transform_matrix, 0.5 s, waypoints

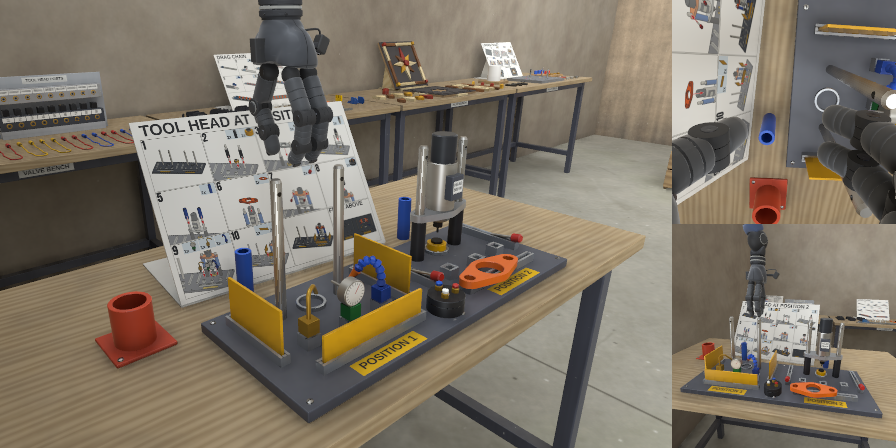R 877 -41 1042, -1 -1 -100, -98 -18 2, 54, tips 0 -39 177, 15 38 178, -15 38 179. Base. Camera 180 291 1213, 80 -48 -36, -51 -86 0
matrix: 0.185 -0.983 -0.014 0.877 -0.983 -0.184 -0.010 -0.041 0.007 0.015 -1.000 1.042; gripper: 0.054; thumb: 0.000 -0.039 0.177; index: 0.015 0.038 0.178; middle: -0.015 0.038 0.179
base: 0.000 0.000 0.000

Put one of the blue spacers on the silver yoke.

matrix: 0.184 -0.983 -0.004 0.885 -0.983 -0.184 -0.005 0.037 0.004 0.005 -1.000 0.935; middle: -0.015 0.037 0.178
